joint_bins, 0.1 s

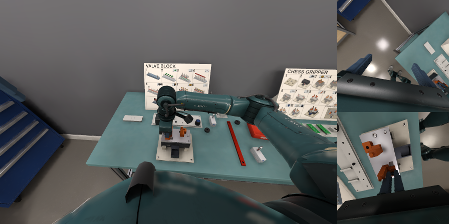R joints 69 26 -79 107 -108 97 4, 400 -61 960, 0 0 -100, -96 27 0, 9. L joints -3 118 17 111 -69 81 -133, 403 400 1210, 24 8 -97, 34 -94 0, 110. Torso joints 466. Base. Head -10 45. Camera 109 -14 1396, 70 -12 -71, -17 -98 0

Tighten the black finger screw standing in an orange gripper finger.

130 128 126 128 129 126 104 55 128 128 128 128 128 128 128 255 128 128 128 128 128 128
